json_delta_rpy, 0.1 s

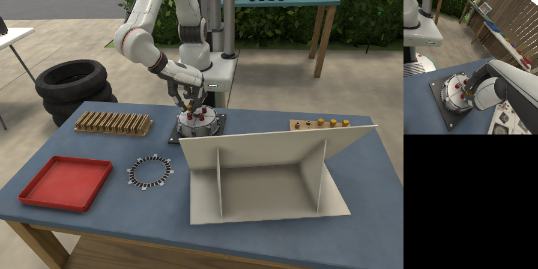R 551 83 120, -1 0 -100, -54 84 0, 10, tips 21 51 176, 34 83 178, 8 82 177, -14 61 79, -31 59 72. Base. Camera 1304 316 636, -75 -19 -64, -19 98 -7

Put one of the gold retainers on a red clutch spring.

{"arm": {"position": {"x": 0.1, "y": 0.1, "z": -0.4}, "grip": 0.00}}
